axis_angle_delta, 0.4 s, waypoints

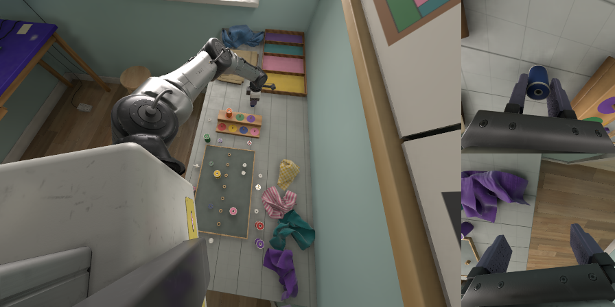R 293 -321 148, 0 0 -100, 0 -100 0, 94. L 434 661 47, 0 0 -100, -26 -97 0, 33. Head 79 69. Camera 171 55 815, 7 35 -93, 98 -20 0

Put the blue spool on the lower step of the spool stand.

right position: 0.0 0.0 0.0
left position: -0.1 -0.2 1.8; rotation: -0.12 -0.97 0.20 0.1; gripper: 2.3
